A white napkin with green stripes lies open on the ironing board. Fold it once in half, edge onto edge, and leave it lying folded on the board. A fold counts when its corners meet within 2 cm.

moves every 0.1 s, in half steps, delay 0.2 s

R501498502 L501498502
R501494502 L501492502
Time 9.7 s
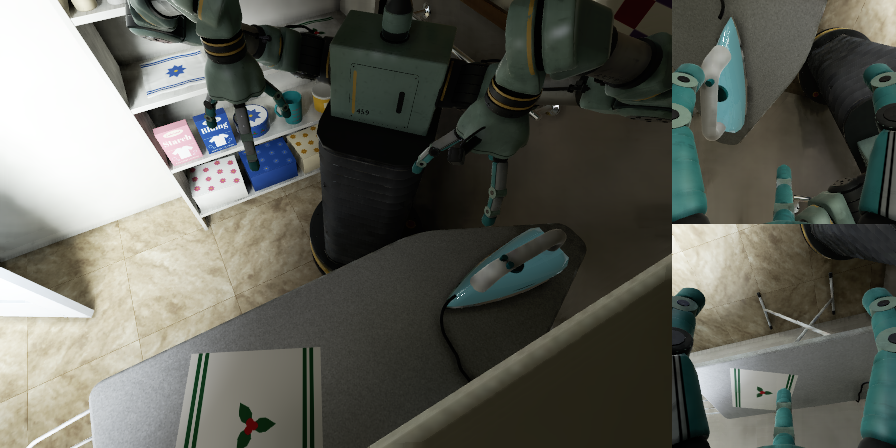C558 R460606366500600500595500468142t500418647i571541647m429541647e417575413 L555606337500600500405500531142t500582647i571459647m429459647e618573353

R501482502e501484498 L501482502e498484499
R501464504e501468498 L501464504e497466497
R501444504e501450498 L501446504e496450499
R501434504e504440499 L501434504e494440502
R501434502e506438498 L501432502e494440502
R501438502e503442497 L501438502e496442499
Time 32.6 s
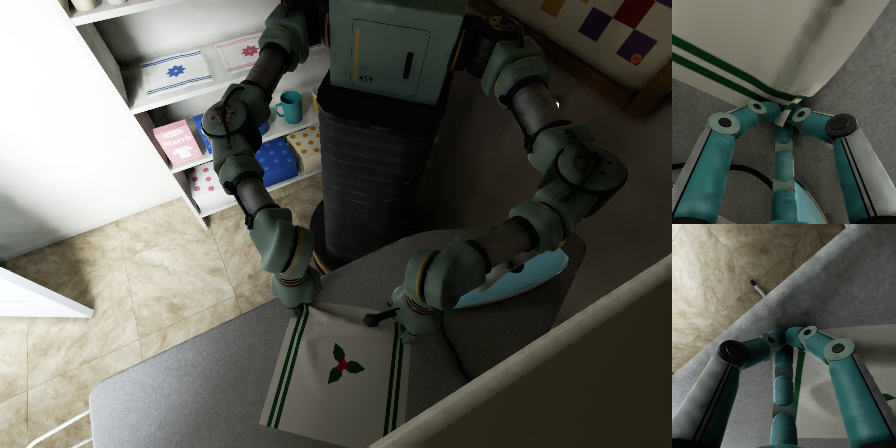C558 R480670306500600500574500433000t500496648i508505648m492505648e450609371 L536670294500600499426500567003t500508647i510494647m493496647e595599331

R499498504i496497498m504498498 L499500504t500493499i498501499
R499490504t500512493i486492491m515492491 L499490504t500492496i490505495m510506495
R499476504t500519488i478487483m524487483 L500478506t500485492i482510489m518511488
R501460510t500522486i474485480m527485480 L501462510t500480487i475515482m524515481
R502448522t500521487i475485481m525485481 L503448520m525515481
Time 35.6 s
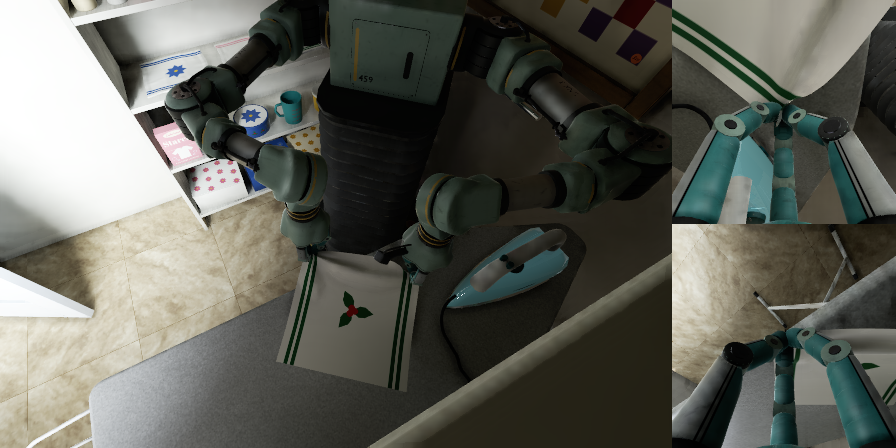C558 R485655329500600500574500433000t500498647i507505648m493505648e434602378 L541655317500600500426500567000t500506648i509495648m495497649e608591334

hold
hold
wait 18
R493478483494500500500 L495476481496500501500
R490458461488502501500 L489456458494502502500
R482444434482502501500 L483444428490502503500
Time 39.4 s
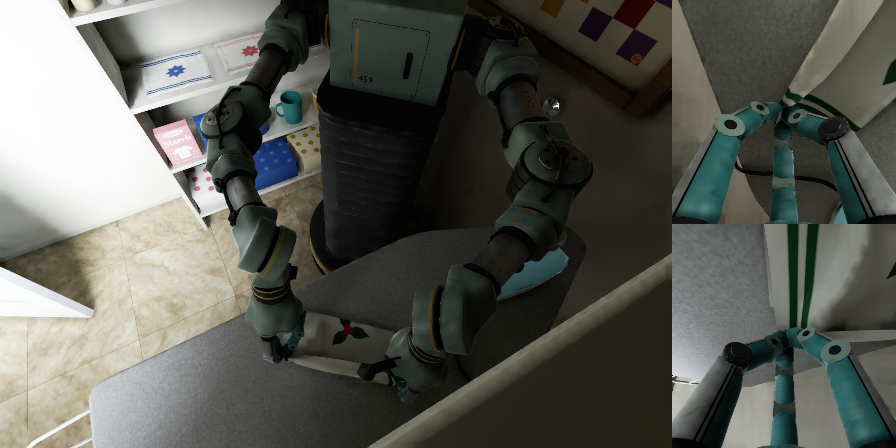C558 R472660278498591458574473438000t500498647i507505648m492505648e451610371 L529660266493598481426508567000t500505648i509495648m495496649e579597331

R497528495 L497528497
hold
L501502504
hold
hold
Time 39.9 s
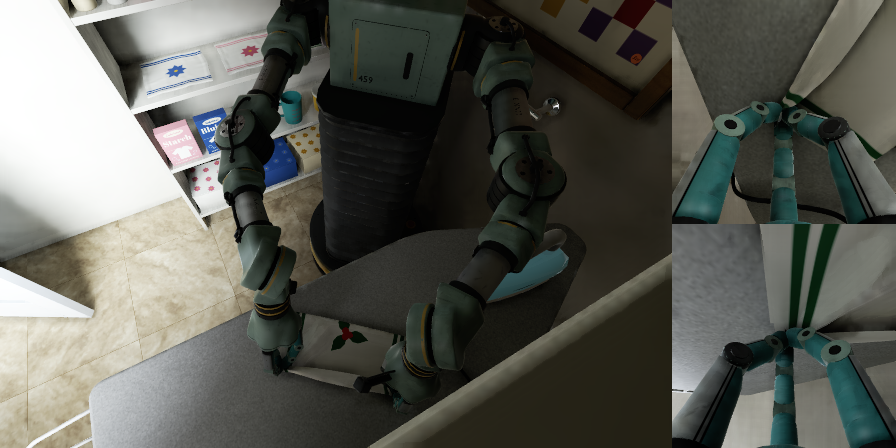C558 R471668275497590456574472439000t500498647i507505648m492505648e455614370 L528668263493598480426508567000t500505648i509495648m495496649e575602331

hold
hold
R502496506 L502496506
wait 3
L500496506
Rt500517489i478486483m523486483 Lt500481488i476514483m523514482
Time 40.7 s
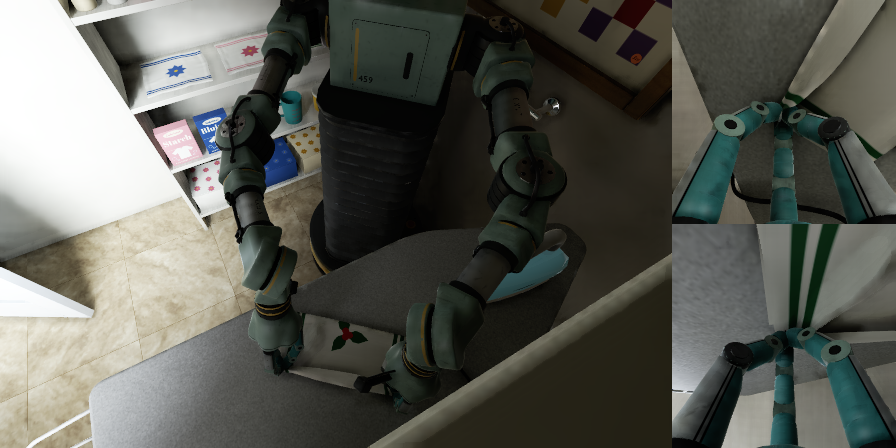C558 R472668275497590456574472439000t500498647i507505648m492505648e455614370 L528668263493598480426508567000t500505648i509495648m495496649e575602331

Rt500506494i487492490m513492490 Lt500492493i486508490m512508489
Rt500490498i503500496m498501496 Lt500507497i501499496m496498496
Rt500480500i511506498m489506498 L502496506t500516499i509494498m486493498
Ri513507500m488508500 Lt500517500i511492500m485491500
Rt500488501i511507501 Lm487492501
Ri505503501m495503501 Lt500504500i505497501m494496501
Lm499499500
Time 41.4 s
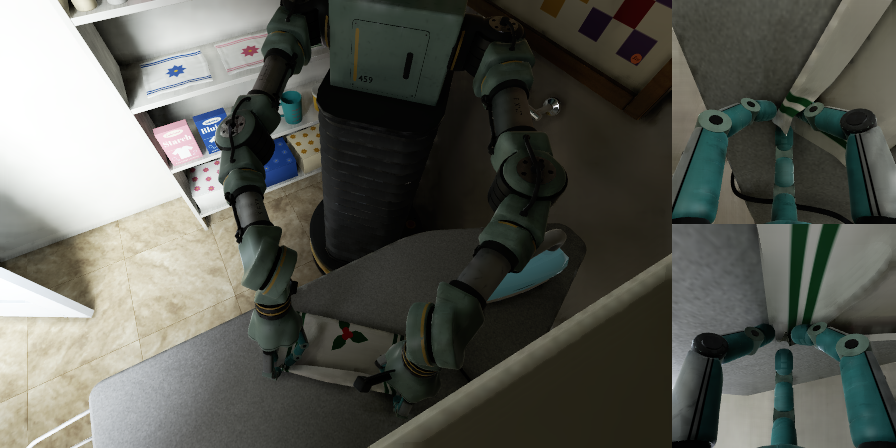C558 R472668275497590456574472439023t500480647i517509646m484510646e455614370 L528668263493598480426508567023t500521646i517490646m484491646e575602331

R499494504 L500494506
R499482504 L500484506t500499500
R500470506 L502470506
R500460506 L501460504
R501456504498500499500 L501456502498500501500
R499456496496500499500 L498458494490500503500
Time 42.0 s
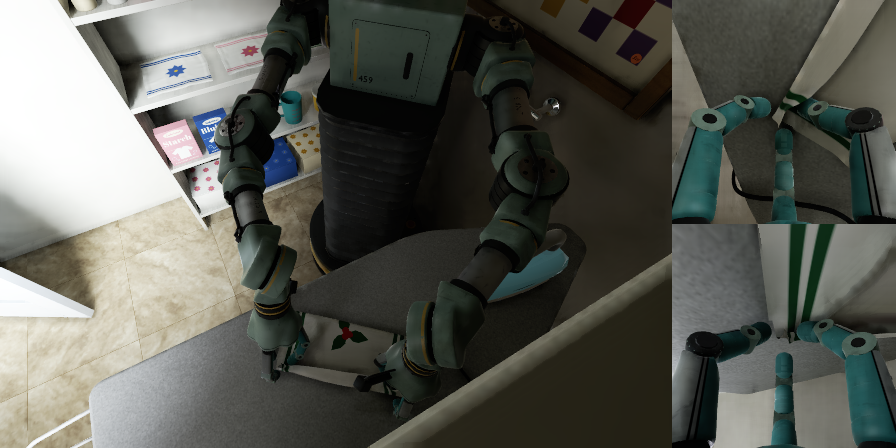C558 R472667275497590456574472439028t500478646i520511647m481511647e455613370 L528667263493598480426508567029t500522646i519489647m481489646e576601331

R498462492494500500500 L499464490486500504500
R498474494 L500476492488500503500
R499486498496500501500
R501492502
L499496502498500501500
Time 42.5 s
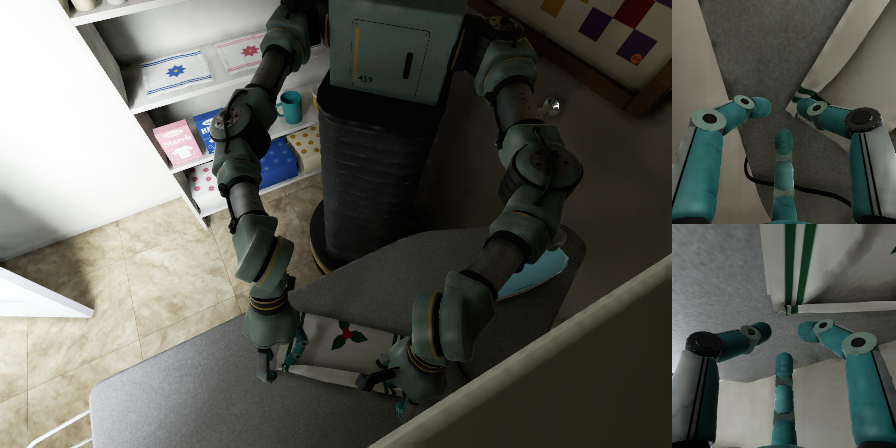C558 R472660274498589454574471439028t500478646i520511647m481511647e454609370 L528660261492596475426511567029t500522646i519489647m481489646e578597331

hold
hold
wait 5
R492510508502500499500t500505500i495497500m505497500 L502510508504500499500t500495500i495503500m504503500
R487522512506500498500t500507500i494497500m506497500 L503524510506500498500t500491500i492505500m508505500
R485536512t500508497i489494495m511493495 L503538510506500498500t500492497i489506495m510506496
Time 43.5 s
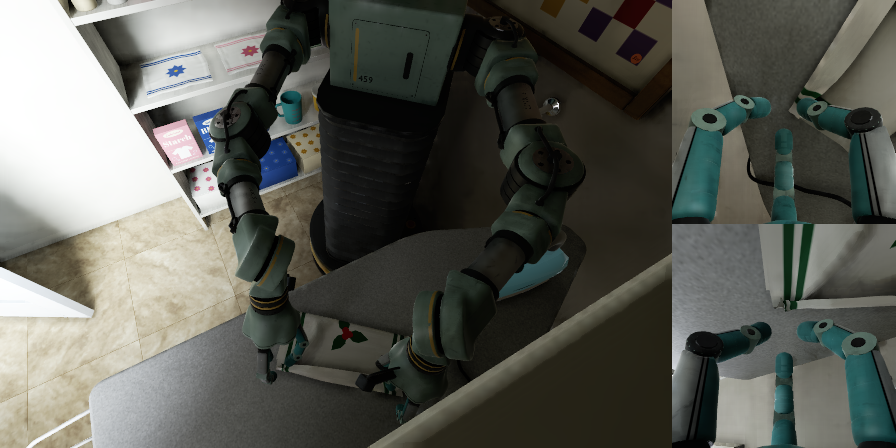C558 R472659273497588453574470440028t500478646i519511647m481511647e454609370 L528659260491596474426511566029t500522646i519489647m481489646e579597331

R490540509t500502500i497499500m503498500 L500542508t500498500i498502500m502501500
R498540507502500499500t500503501i497498501m503498501 L500542508t500496501i497502501m503502501
R500536506t500501502m500500502 L500536506t500499502i500500502m500500502
R500522506t500503501i497498501m502499501 L502524506t500496501i497501501m503501501
Rt500509496i489493494m511493494 Lt500490495i487507493m512507493
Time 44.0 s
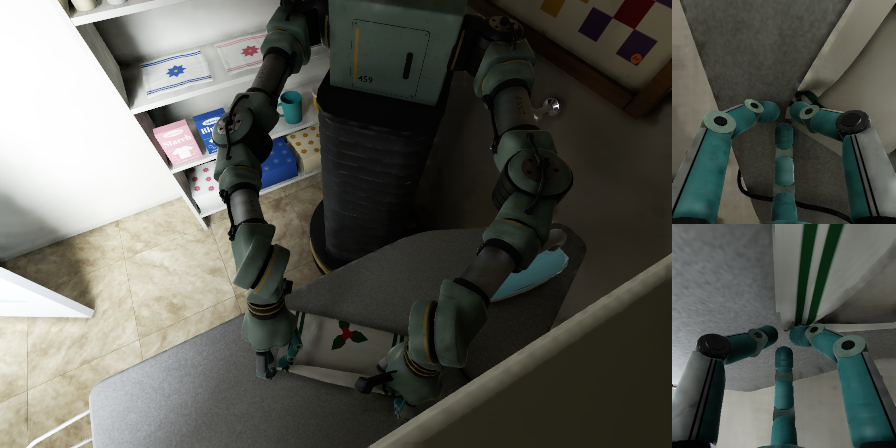C558 R470667274498590456574472439012t500485646i512507647m488507647e455612370 L528667261492597477426510567012t500514647i512493647m488493646e577601331

R494502508t500519489i476486483m524486483 Lt500486492i482510489m517510489
R492498508t500505498i494496497m506497497 Lt500493497i491505495m509505495
R488498509t500497503i504503503m496503503 Lt500501500i500501500m500500501
R490496509t500497503m496503503 Lt500501501
R492492508t500498501 L502492506m501500500
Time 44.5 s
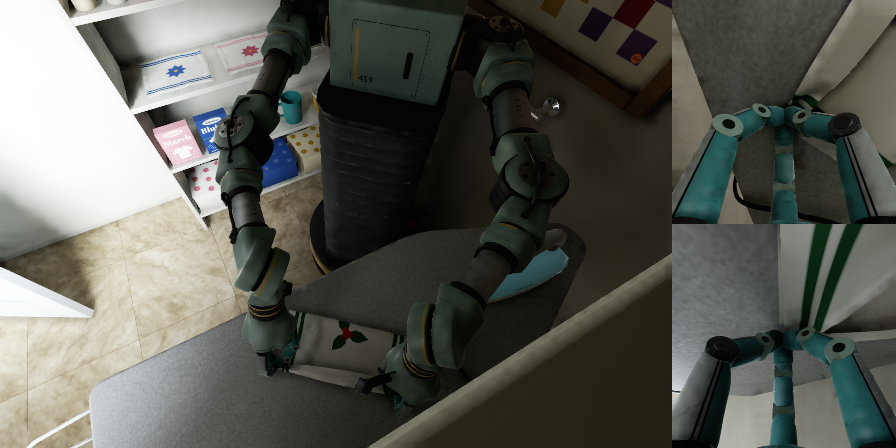C558 R469669275498590456574472439000t500492645i506503644m494503644e455614370 L529670261492597477426510567000t500508645i506496644m494497644e577603331

R495486505 L500486506
R497472505 L499472504i498501499
R499460504 L499460504
R500464506 L501464504i499500500m501500500
L502476506t500502501i503498502m498498502
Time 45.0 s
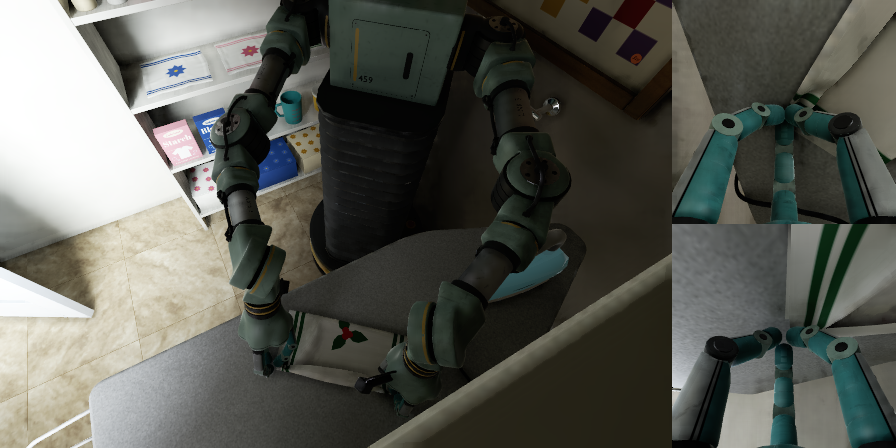C558 R468667275498590456574472439006t500489646i510505647m491505647e453614371 L528668261492597477426510567001t500509646i507496645m493496645e577603331

Lm498498501
Lm498499501
hold
hold
R502470506t500495500i504503500m496503500 L500472506t500505500i504497500m496497500
R500444508t500487500i512507500m488507500 L501444510t500513500i511493500m488493500
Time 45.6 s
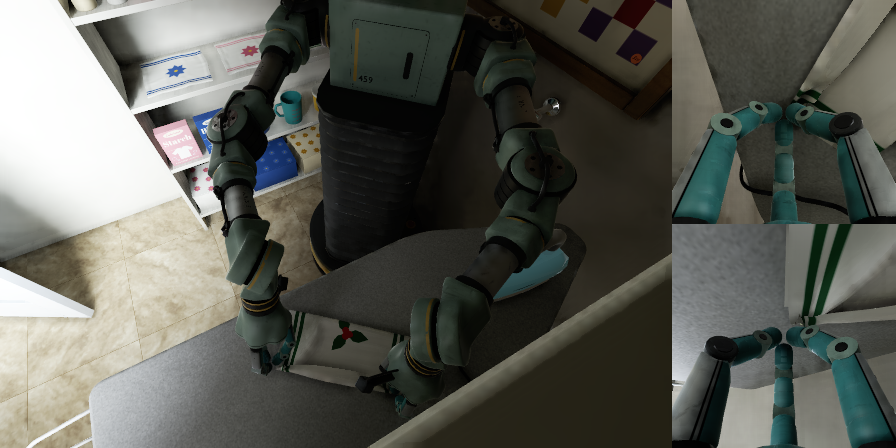C558 R468664275498590456574472439006t500489646i510505647m491505647e452611371 L529664261492597477426510567006t500511647i510495647m491495647e577600331

R502420516502500499500t500479500i518511500m481511500 L502420516502500499500t500521500i518489500m482489500
R503414526504500501500t500474500i523513500m477513500 L507410525504500499500t500526500i523487500m477487500
R508414537508500500500t500474500i523513500m477513500 L508412537507500496500t500526500i524487500m476487500
R509420547515500500500e496454499 L511418547509500495500e513458503
R513428557518500499500t500491500 L511428557513500494500e516460506
